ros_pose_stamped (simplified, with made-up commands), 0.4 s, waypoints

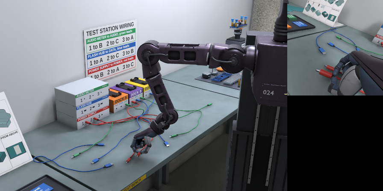R 161 -495 882, 45 -5 -89, -12 -99 0, 0, tips 14 30 90, 17 44 92, 6 37 53, -8 36 48, -19 35 43. Base. Camera 1398 -185 1642, -90 -21 -37, -23 97 1
pose: {position: {x: 0.1607, y: -0.4955, z: 0.8820}, orientation: {x: 0.971, y: -0.058, z: 0.233, w: 0.012}}
gripper: {position: 0.0000}
thumb: {thumb_x: 0.0140, thumb_y: 0.0302, thumb_z: 0.0903}
index: {index_x: 0.0167, index_y: 0.0438, index_z: 0.0919}
middle: {middle_x: 0.0055, middle_y: 0.0373, middle_z: 0.0533}
ring: {ring_x: -0.0083, ring_y: 0.0361, ring_z: 0.0476}
little: {little_x: -0.0186, little_y: 0.0351, little_z: 0.0429}
base: {forward: 0.0000, left: 0.0000, turn_left: 0.000}

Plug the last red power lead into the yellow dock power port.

pose: {position: {x: 0.1611, y: -0.4948, z: 0.9065}, orientation: {x: 0.970, y: -0.058, z: 0.234, w: 0.012}}
thumb: {thumb_x: 0.0152, thumb_y: 0.0349, thumb_z: 0.0880}
index: {index_x: 0.0169, index_y: 0.0393, index_z: 0.0892}
middle: {middle_x: 0.0055, middle_y: 0.0373, middle_z: 0.0531}
ring: {ring_x: -0.0084, ring_y: 0.0359, ring_z: 0.0480}
little: {little_x: -0.0184, little_y: 0.0351, little_z: 0.0433}
base: {forward: 0.0001, left: 0.0000, turn_left: 0.000}
